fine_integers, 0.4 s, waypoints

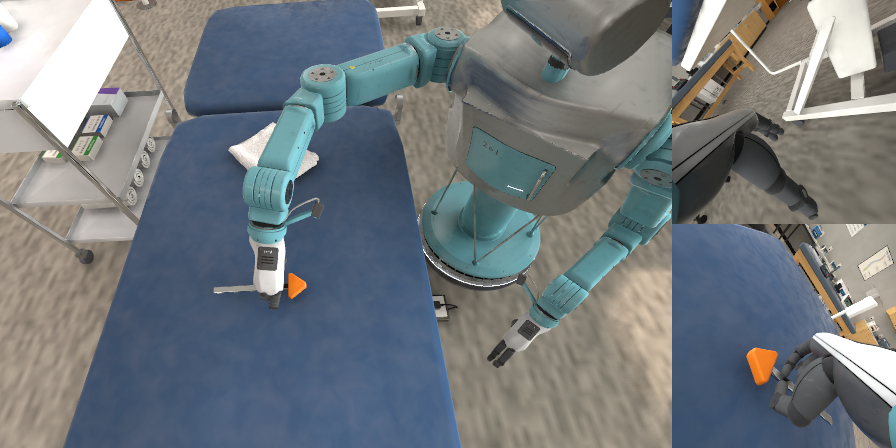R 788 -175 777, 9 -16 -98, 75 66 -4, 1, tips 17 35 106, 20 56 107, 6 45 63. L 429 260 445, -1 0 -100, -100 0 1, 96, tips 15 12 123, 21 -106 124, 4 -106 125. Camera 860 104 1402, -36 -39 -85, -68 73 -5
78824,-17506,77741,12327,27221,-1628,79,1731,3475,10565,1993,5643,10744,642,4465,6275,42922,25999,44530,22158,-22170,-89,9600,1517,1194,12311,2121,-10564,12425,412,-10618,12530

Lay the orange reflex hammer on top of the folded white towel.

74236,-22350,79742,14947,26048,-1825,0,1843,4150,10270,2054,4962,10349,642,4442,6287,42909,26005,44538,22226,-22211,-18,9600,1516,1193,12311,2122,-10561,12426,412,-10614,12531
